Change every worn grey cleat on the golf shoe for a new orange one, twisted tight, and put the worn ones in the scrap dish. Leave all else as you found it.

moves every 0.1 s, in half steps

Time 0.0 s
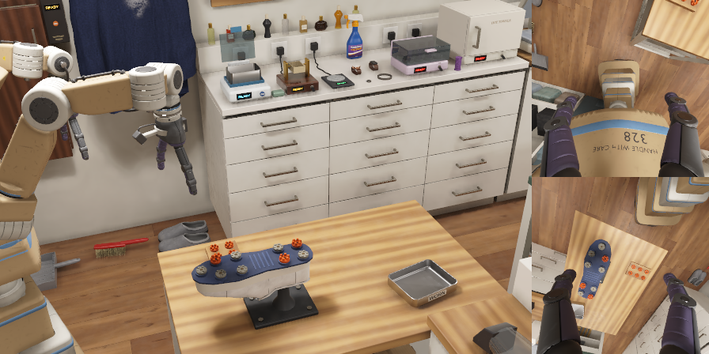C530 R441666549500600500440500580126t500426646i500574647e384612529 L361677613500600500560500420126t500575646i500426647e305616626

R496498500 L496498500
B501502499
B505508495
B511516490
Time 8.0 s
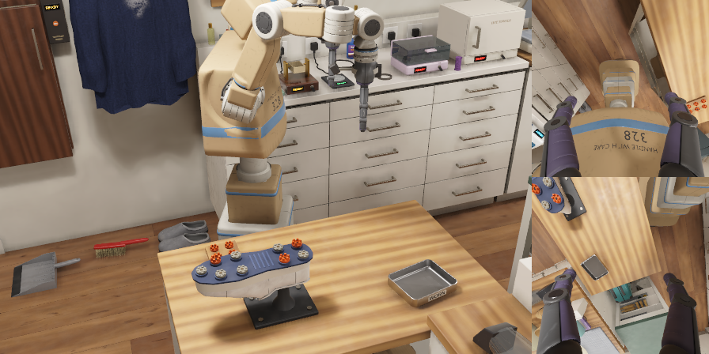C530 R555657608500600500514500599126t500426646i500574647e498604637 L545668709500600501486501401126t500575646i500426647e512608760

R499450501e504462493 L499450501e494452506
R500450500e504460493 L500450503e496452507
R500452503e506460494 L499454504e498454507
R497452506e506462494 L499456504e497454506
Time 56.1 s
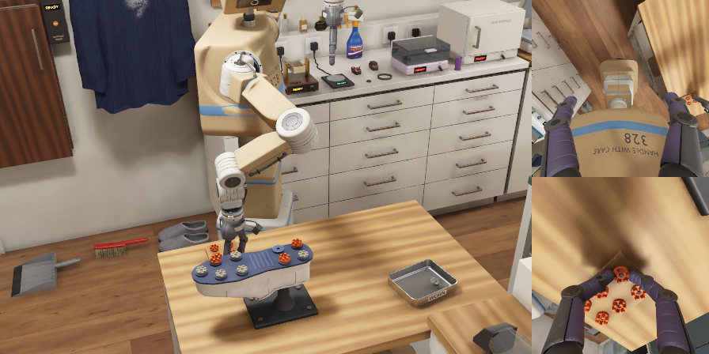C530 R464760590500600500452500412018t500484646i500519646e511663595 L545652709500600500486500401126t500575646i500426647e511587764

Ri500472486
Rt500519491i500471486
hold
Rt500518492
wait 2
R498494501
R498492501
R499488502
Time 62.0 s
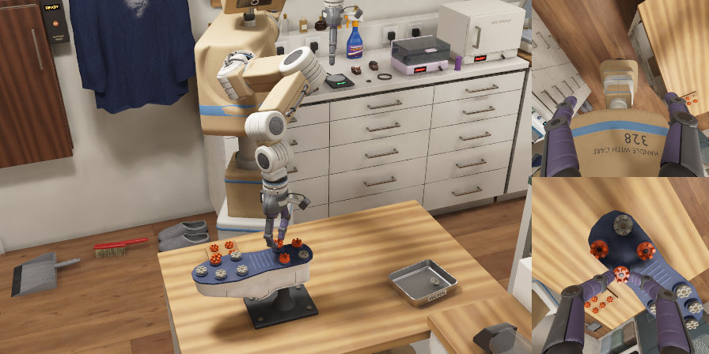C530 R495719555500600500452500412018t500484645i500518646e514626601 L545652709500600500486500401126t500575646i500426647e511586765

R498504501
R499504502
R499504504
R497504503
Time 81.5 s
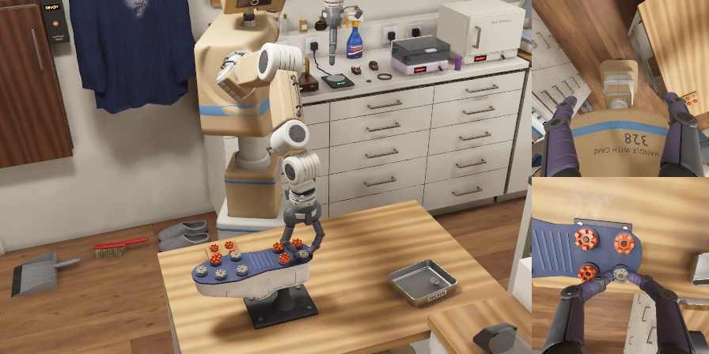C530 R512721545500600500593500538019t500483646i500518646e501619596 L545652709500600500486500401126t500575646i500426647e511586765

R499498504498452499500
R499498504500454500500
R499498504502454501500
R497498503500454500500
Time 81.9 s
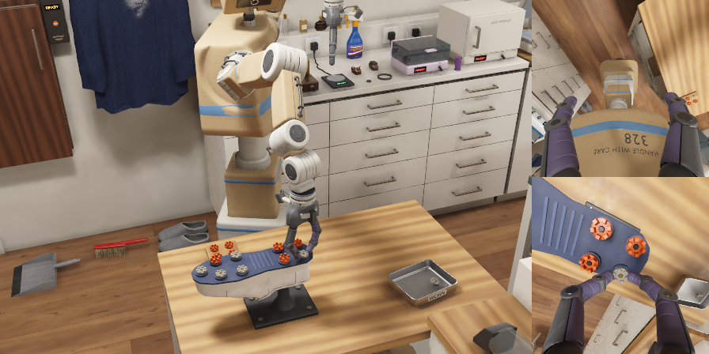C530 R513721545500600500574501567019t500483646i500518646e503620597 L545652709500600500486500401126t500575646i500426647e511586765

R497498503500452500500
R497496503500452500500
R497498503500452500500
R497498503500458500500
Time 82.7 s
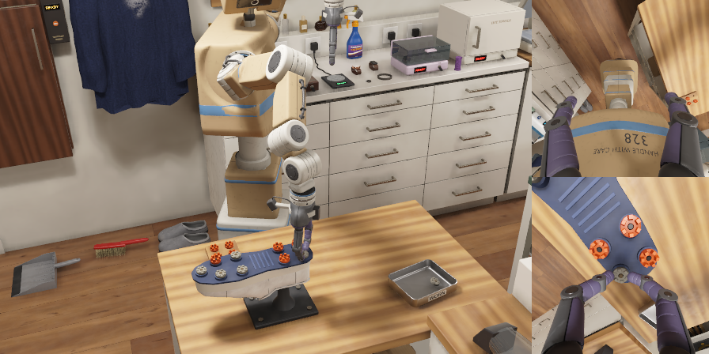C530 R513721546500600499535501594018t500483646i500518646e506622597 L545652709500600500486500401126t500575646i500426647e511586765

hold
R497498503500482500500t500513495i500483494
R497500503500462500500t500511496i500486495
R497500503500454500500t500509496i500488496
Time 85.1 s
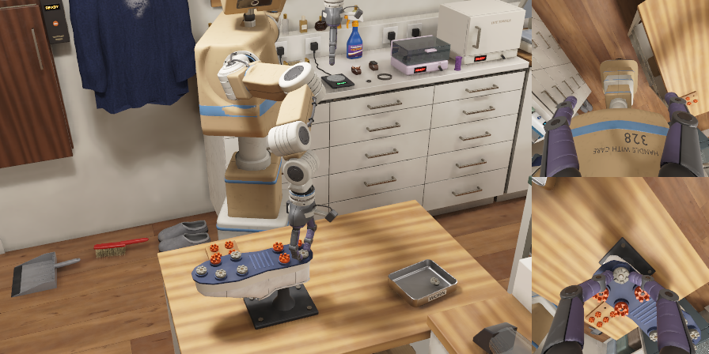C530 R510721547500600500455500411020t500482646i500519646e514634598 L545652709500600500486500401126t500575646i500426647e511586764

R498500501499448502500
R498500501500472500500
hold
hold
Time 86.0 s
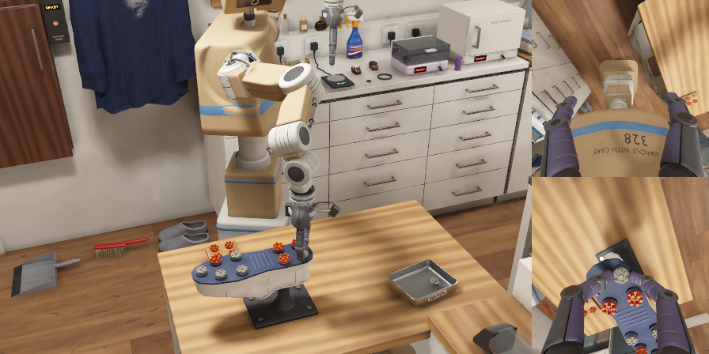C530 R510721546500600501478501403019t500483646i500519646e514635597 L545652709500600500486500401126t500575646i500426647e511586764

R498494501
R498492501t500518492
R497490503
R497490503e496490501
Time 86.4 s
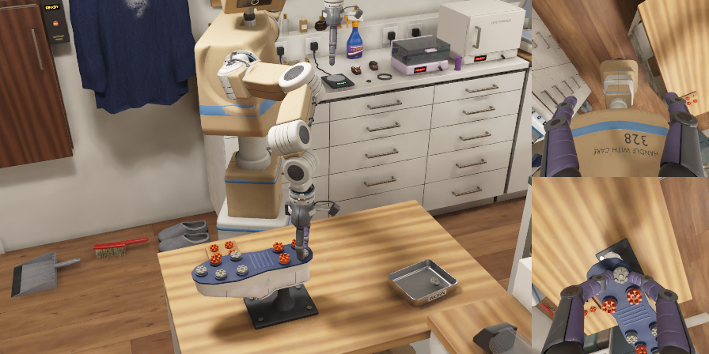C530 R510720546500600501477501403019t500483646i500518646e514634598 L545652709500600500486500401126t500575646i500426647e511586765

R498490501
R499490504e494490498
R499490504
R499492504
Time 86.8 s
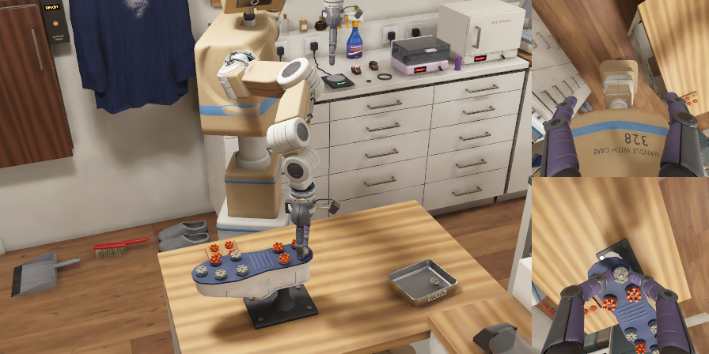C530 R510719546500600501477501403019t500483646i500518646e513632598 L545652709500600500486500401126t500575646i500426647e511586765

hold
hold
R497480503t500517493i500477491
R499464504t500515494i500479492
R509458511499500498500t500514494i500480492
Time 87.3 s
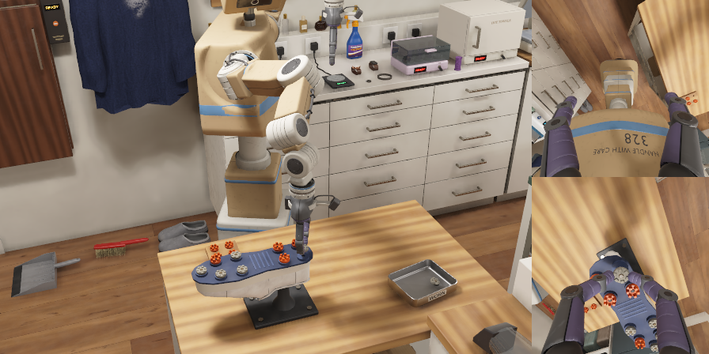C530 R510715546500600500477500403019t500483646i500519646e513629599 L545652709500600501486501401126t500575646i500426647e511586765

R524462519497502495500i500481492
R540478526496506493500t500513495i500481493
R553494532495506488500i500482493
R558502536496506486500t500512495
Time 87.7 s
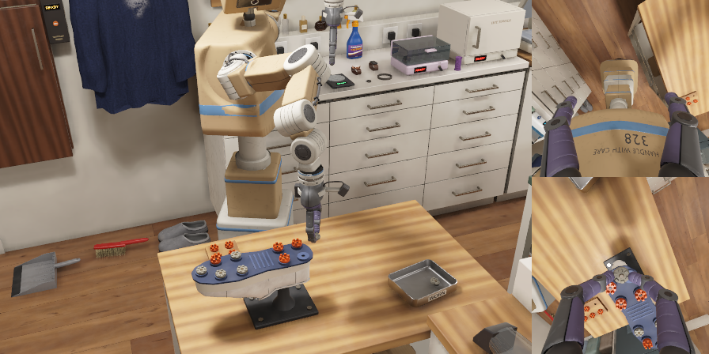C530 R519711551506600497474499403019t500483646i500519646e518625605 L545652709500600500486500401126t500575646i500426647e511586765

R560504536496508484500
R560508532496508486500e525496530
R559514527494506486500
R561522520496506486500
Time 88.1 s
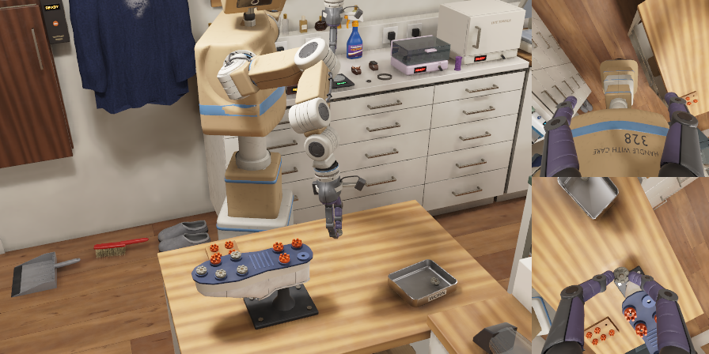C530 R533714557517598493469498405019t500483646i500519646e525624612 L545652709500600500486501401126t500575646i500426647e511586765

R559530513495506488500
R558536508495506488500
R557536506495504488500
R559536506495504488500
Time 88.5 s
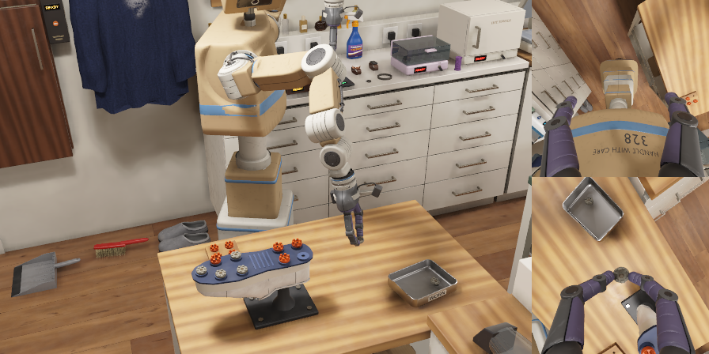C530 R546722559524596489465499406019t500483646i500519646e528630615 L545652709500600500486500401126t500575646i500426647e511586765

R560536507495506488500
R559536506495506488500
R558536508495506488500
R558536508495506488500e508534502
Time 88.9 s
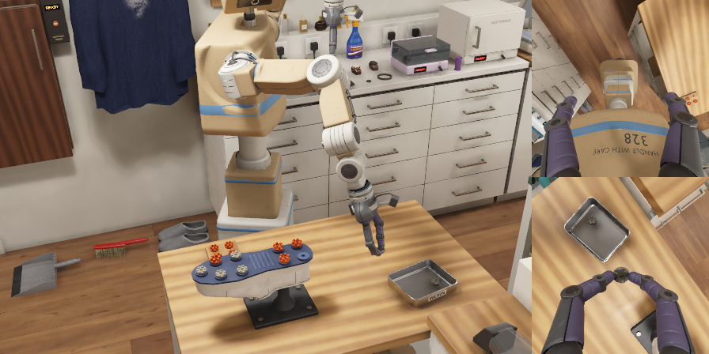C530 R560731560531594485461499408019t500483646i500519646e531637616 L545652709500600500486500401126t500575646i500426647e511586765

R557536506495504488500
R557536504495506488500e512556510
R557536506493506488500e516566517 Le504500495
R558536508493506488500e512566516
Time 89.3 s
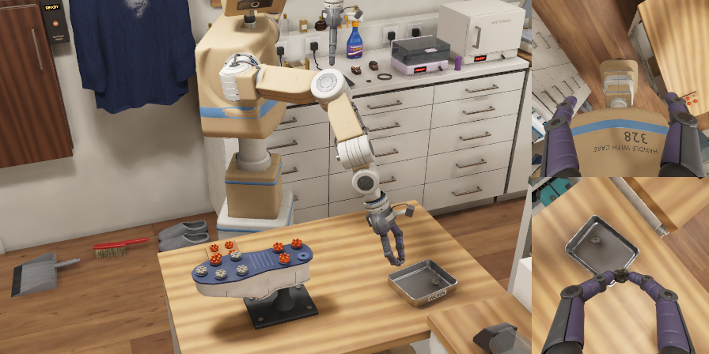C530 R573741560538591481457499410019t500484645i500519646e534648618 L545652709500600501486501401126t500575646i500426647e510587764

R559536506495504488500t500511496e504566509 Le506496495
R552542507495504488500
R547544503495506488500e492566500
R534546504496504491500
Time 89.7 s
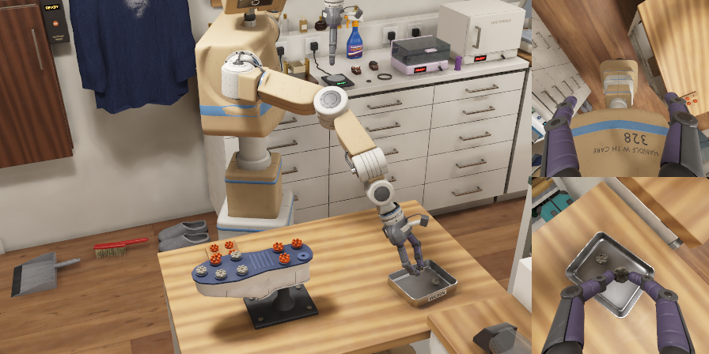C530 R586750561544587477453500412019t500483646i500519646e534661620 L545652709500600500486500401126t500575646i500426647e511587765

R520554504
R508546502e464566475
R499534502
R496520505
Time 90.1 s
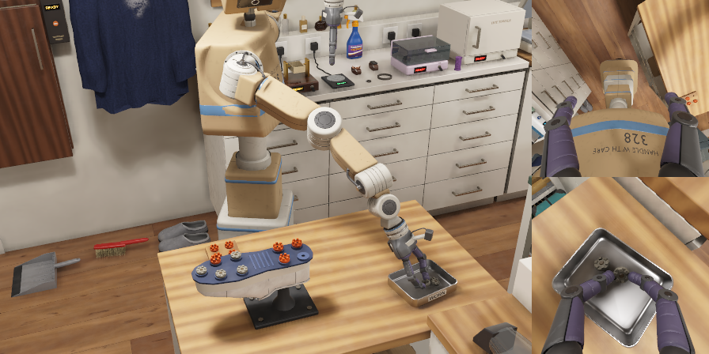C530 R589761561546586476453501412019t500483646i500519646e528673615 L545652709500600500486500401126t500575646i500426647e511586765

hold
hold
hold
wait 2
Rt500506498i500491497
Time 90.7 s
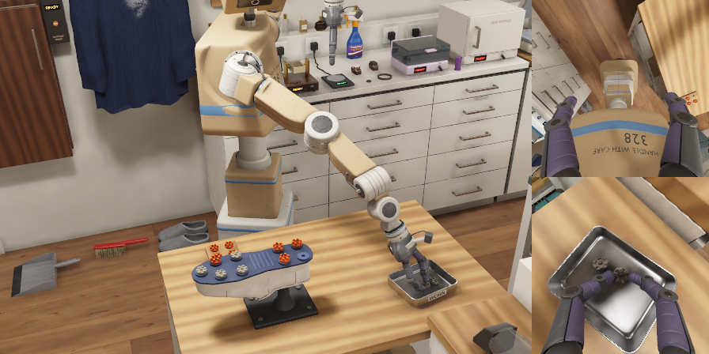C530 R590762561546586476453501412019t500483646i500519646e527675615 L545652709500600500486500401126t500575646i500426647e511586765

Rt500499500i500499500
R494494505t500498500i500502500
Rt500496500i500504500
Rt500492500i500507500
hold
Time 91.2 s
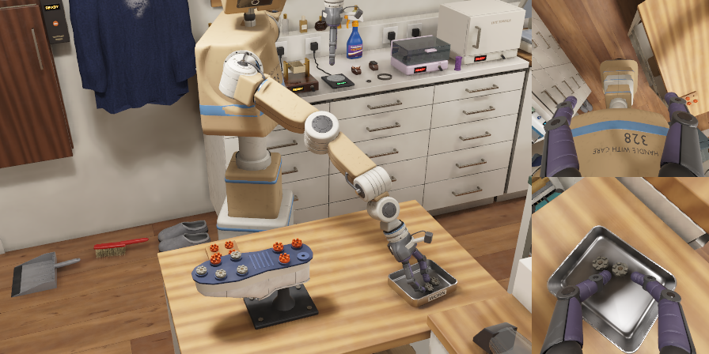C530 R590762561546586476453501412031t500476646i500524647e527675615 L545652709500600500486500401126t500575646i500426647e511586765

Ri500503500
hold
hold
hold
hold
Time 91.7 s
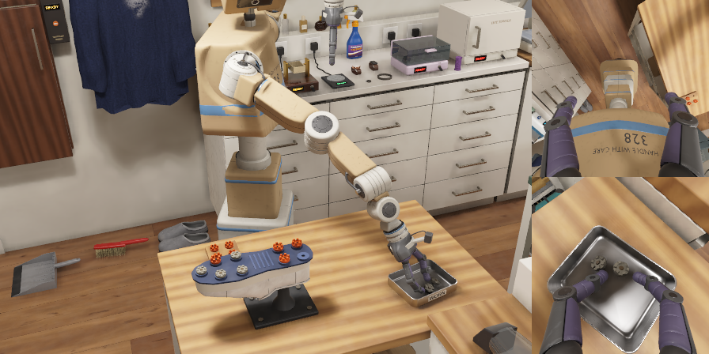C530 R590762561546586476453501412036t500474646i500526647e527675615 L545652709500600500486500401126t500575646i500426647e511586765

R494478505
R494460505
R494442507
R490432507
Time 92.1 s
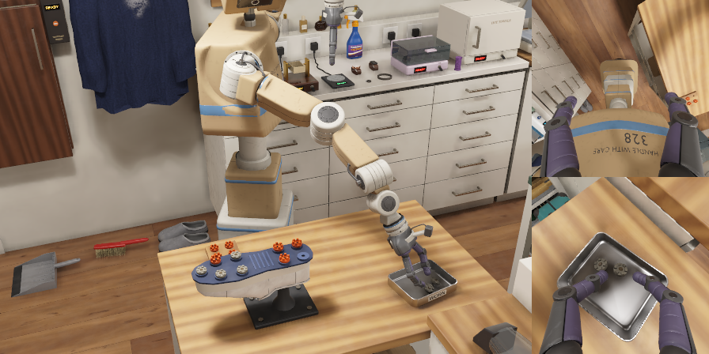C530 R589755561546585476453501412036t500474646i500526647e532668619 L545652709500600501486501401126t500575646i500426647e511586765

R475444514501500502500
R459460519503500505500
R443478525502500507500e518470530
R431490530504500509500
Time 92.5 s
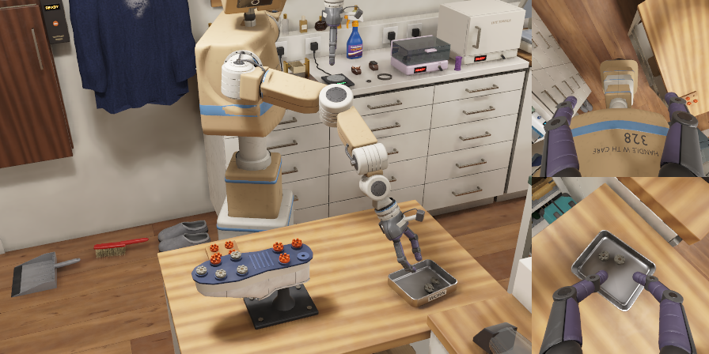C530 R581747565544587477453500412036t500473646i500526647e538659627 L545652709500600501486501401126t500575646i500426647e511586764

R425496535504500509500
R428496533504500507500
R426496533505500510500
R427496531505500510500
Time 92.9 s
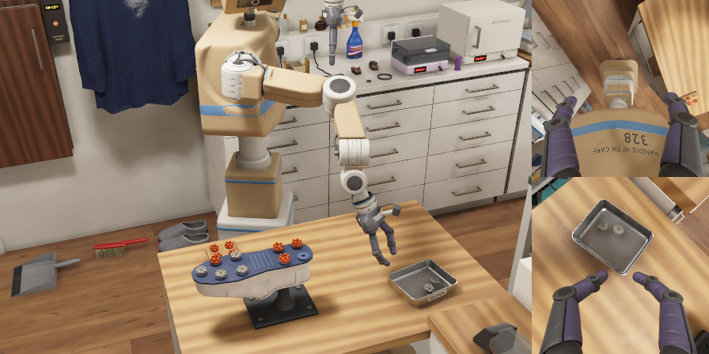C530 R566746571539590479453500412036t500473646i500526647e540657634 L545652709500600501486501401126t500575646i500426647e511586764

R426496533506500508500
R424496532505500510500
R426496533505500510500e501494502
R430496532506500508500
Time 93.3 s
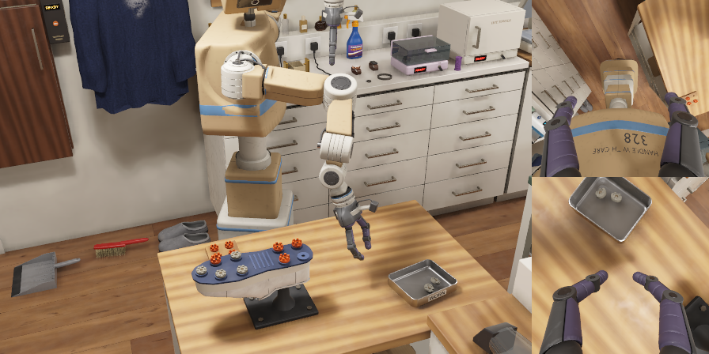C530 R550745578534592482452500412036t500473646i500526647e541656636 L545652709500600501486501401126t500575646i500426647e511586764

R430494532506500508500
R429494531504500509500e499488489
R426494533504500509500e497478482 Le502504494
R425496535506500508500e493472475
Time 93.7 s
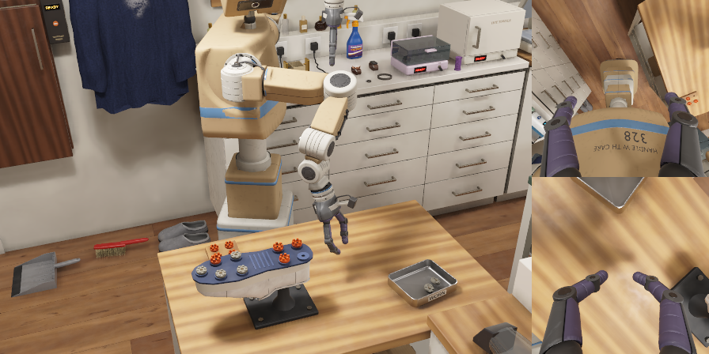C530 R535745585529594484452500412036t500473646i500526647e541654635 L545652709500600501486501401126t500575646i500426647e510588764

R426494533506500508500e490470468 Le507492498
R428498533505498510500e489476466
R429494531505498510500e486476463 Le497510495
R429492530506500508500
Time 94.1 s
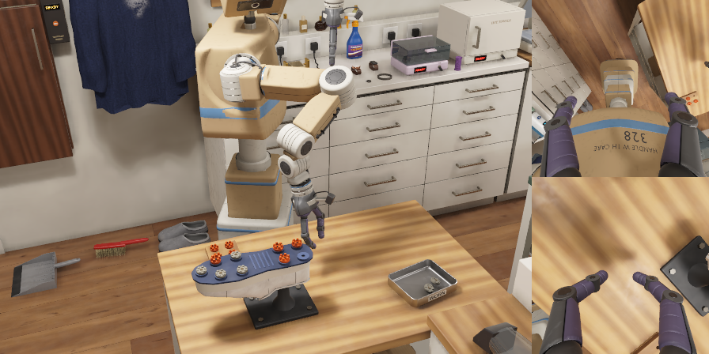C530 R519744591523596487453500412036t500473646i500526647e538648628 L545652709500600501486501401126t500575646i500426647e510588764

R427494523506500508500e481492457
R425500516506500508500e472486444 Le504504495
R426502506504500507500
R423504499506500508500
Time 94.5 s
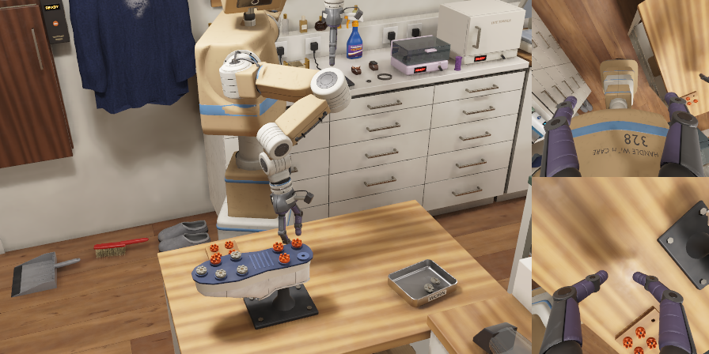C530 R503745594518598491453500412036t500473646i500526647e532646616 L545652709500600501486501401126t500575646i500426647e511587764

R425502493506500508500
R423504492504500509500e459510449
R424504490504500509500e451494446 Le502502494
R426502491504500507500
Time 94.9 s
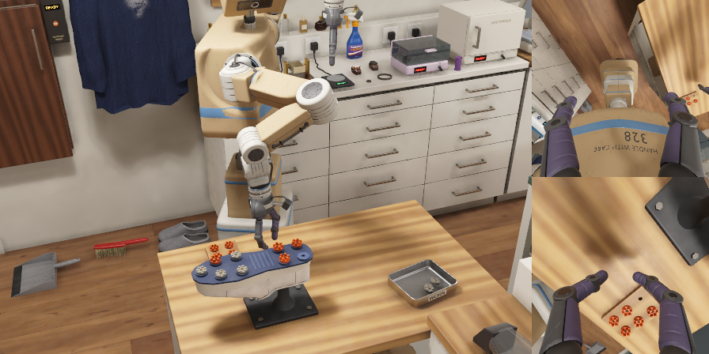C530 R487746592512599494453500412036t500473646i500526647e522647603 L545652709500600501486501401126t500575646i500426647e510588764

R424504490504500507500
R422506490504500509500
R424504490504500509500e454512466
R423504492504500507500
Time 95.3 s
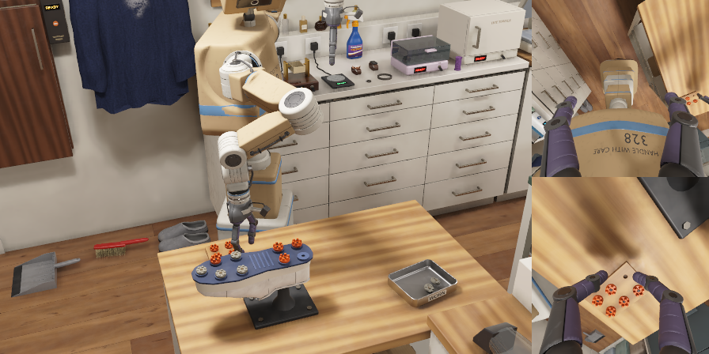C530 R470747590506600497453500412036t500473646i500526647e511650594 L545652709500600500486500401126t500575646i500426647e511587764

R427506492504500507500
R431510493504500507500
R445524495502502507500
R461536497e474534490
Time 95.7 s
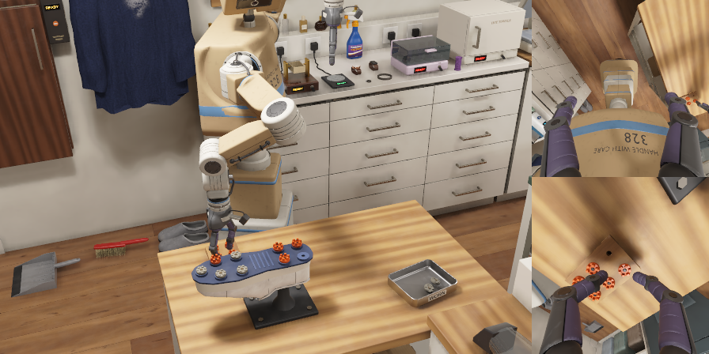C530 R456751588501600500452501412036t500473646i500526647e501654588 L545652709500600500486500401126t500575646i500426647e511587764

R482538499499500502500
R493532502
R499518502
hold
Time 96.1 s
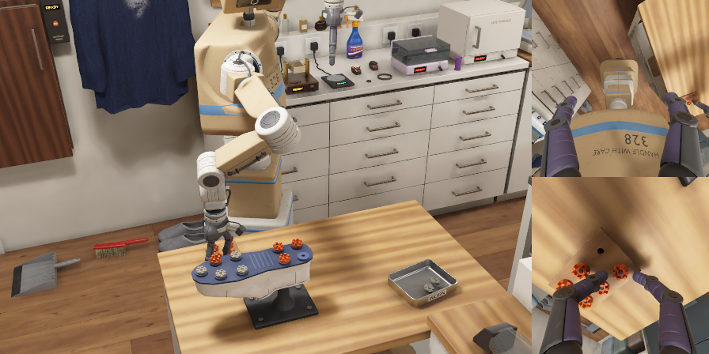C530 R453758587500600500452500412036t500473646i500526647e498659588 L545652709500600500486500401126t500575646i500426647e511586765

hold
hold
R499500502
R499506502
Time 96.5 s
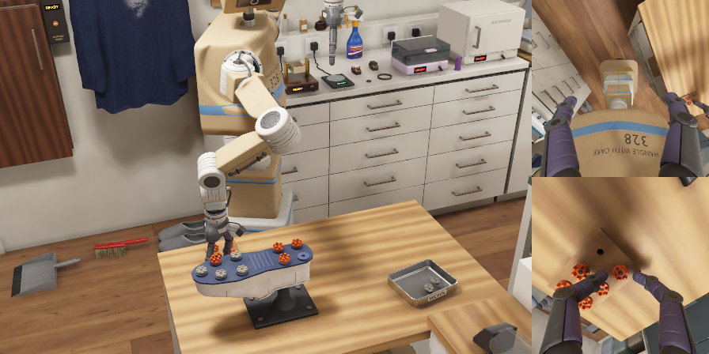C530 R453759587500600500452500412036t500473646i500526647e498659588 L545652709500600500486500401126t500575646i500426647e511586765

R499508502
R499506502
hold
R499500502
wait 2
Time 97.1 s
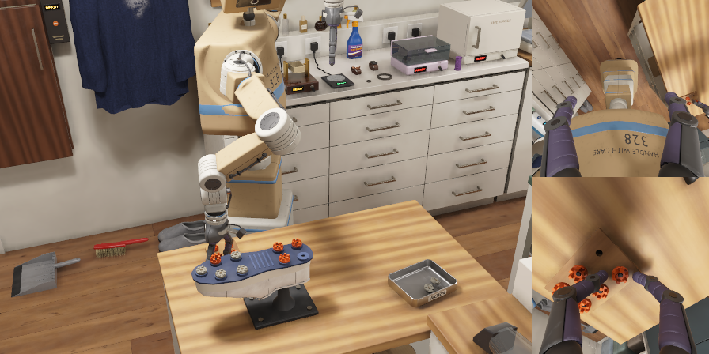C530 R453760587500600500452500412036t500473646i500526646e498660588 L545652709500600500486500401126t500575646i500426647e511586764

Rt500505500i500496500
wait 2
Rt500505500i500496500
Rt500505500i500496500
Rt500505500i500496500
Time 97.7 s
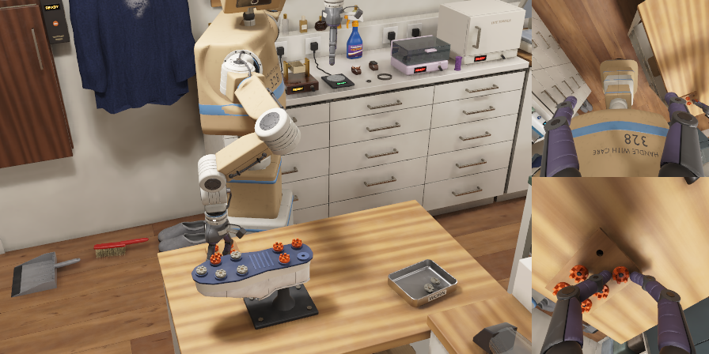C530 R453760587500600501452500412026t500479646i500521646e498660588 L545652709500600500486500401126t500575646i500426647e511586764

Rt500505500i500496500
Rt500505500i500496500
Rt500503499i500496499
R500492500t500510496i500485495
R500476500t500517492i500476489
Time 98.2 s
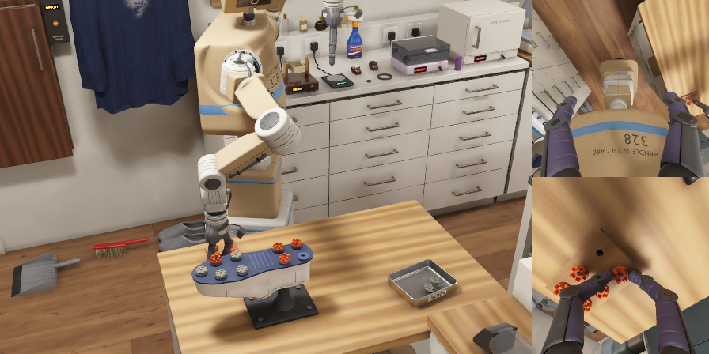C530 R454760587500600501452500412020t500482646i500519646e498660588 L545652709500600500486500401126t500575646i500426647e511586764

R499454502t500519492i500472487
R501434504t500519492i500472487
R508422502500496500500e523460507
R515420498500490500500e523442509
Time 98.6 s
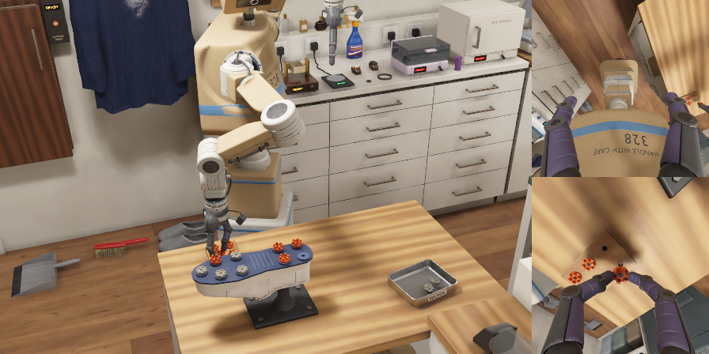C530 R455747587499600500453500411018t500483645i500518646e502653589 L545652709500600500486500401126t500575646i500426647e511587764

R520424497501488498500e519430512 Le502500494
R522426496501486498500e516422515
R522426496501486498500e522430523
R522420496500486500500e523428529 Le499500496
